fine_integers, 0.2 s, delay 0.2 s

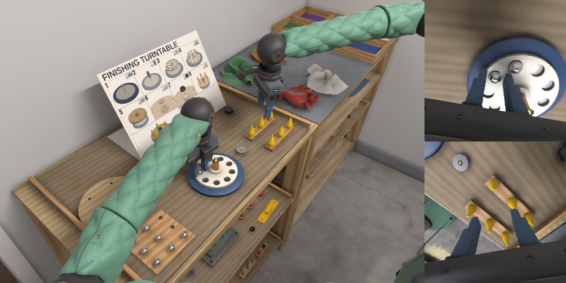R 740 -90 134, 0 0 -100, 93 -36 0, 48. L 714 191 49, 0 1 -100, 5 -100 -1, 27. Camera 162 564 761, 59 -45 -67, -61 -80 0
73988,-8971,13394,25843,17806,14,4808,71396,19107,4861,-31342,-816,4,2654

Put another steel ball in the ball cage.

73984,-8960,13397,25841,17810,15,4808,71135,19298,6442,-31343,-814,3,2654
